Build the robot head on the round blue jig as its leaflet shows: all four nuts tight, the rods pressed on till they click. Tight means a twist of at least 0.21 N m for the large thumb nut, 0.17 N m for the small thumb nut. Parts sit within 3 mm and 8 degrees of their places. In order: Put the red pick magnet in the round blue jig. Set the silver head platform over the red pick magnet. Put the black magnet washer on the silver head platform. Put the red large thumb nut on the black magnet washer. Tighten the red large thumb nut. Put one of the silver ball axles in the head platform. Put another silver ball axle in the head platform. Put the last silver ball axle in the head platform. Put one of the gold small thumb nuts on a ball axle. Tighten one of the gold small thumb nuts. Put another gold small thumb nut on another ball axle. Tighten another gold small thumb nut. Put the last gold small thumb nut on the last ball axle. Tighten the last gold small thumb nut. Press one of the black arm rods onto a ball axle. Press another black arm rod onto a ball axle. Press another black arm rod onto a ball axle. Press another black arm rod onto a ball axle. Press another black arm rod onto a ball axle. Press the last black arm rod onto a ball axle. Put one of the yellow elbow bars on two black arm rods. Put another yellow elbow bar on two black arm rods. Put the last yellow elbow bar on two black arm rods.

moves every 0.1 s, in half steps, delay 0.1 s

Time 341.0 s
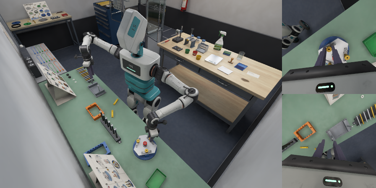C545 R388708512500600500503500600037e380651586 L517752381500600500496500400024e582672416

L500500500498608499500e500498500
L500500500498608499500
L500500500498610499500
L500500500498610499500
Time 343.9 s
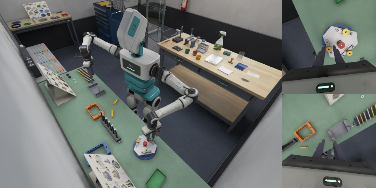C545 R388708512500600500503500600037e380651586 L517752381500600500427500432034e582672416

L498498499502392501500
L502502501500392500500
L500500500500392500500
L500500500500392500500
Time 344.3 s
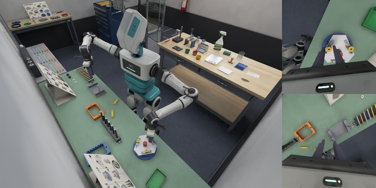C545 R388708512500600500503500600037e380651586 L517752381500600500510500401034e582672416

L500500500500392500500e502496501
L500500500499392502500
L498500499499392502500
L500500500500392500500
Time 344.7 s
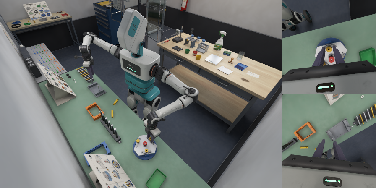C545 R388708512500600500503500600037e380651586 L517752381500600500573500432034e582672416

L500498500500392500500e500496500
L500500500500392500500
L500500500500392500500
L500500500500392500500
